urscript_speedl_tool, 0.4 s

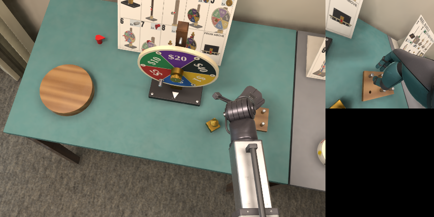R 282 1054 374, 0 100 0, 65 0 76, 24, tips 15 28 122, 24 67 123, 6 67 122, -9 32 78, -18 32 70. Base. Camera 1131, 0 95 32, 100 0 0

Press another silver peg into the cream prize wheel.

speedl(in_tool([-0.001, -0.003, 0.074, 0.01, -0.02, 0.00]), a=5)
rq_move(214)
set_thumb([0.000, 0.011, 0.000])
set_index([0.000, -0.012, 0.000])
set_middle([0.000, -0.010, 0.000])
set_ring([0.000, 0.000, 0.000])
set_little([0.000, 0.000, 0.000])
set_base([0.000, 0.000, 0.000])
